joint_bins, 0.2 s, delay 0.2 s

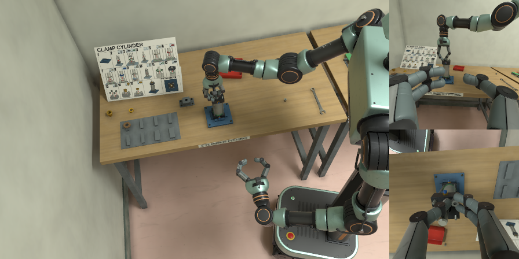R joints 43 -2 53 -2 -95 -20, 629 -224 1042, 0 -1 -100, 94 35 0, 5, tips 0 -13 146, 12 7 147, -12 10 147. L joints -11 11 84 114 -73 -20, 422 95 1080, 37 -92 11, -93 -37 0, 29, tips 0 24 129, 12 -23 131, -12 -23 131. Torso joints 943. Base. Camera 395 754 2317, 19 -52 -84, -97 -21 -9

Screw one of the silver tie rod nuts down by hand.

129 128 126 128 128 206 0 128 128 128 128 127 128 128 127 128 128 128 128 128 128 128 59 128 128 128 128 128 128 128 128 128 128 128 128 128
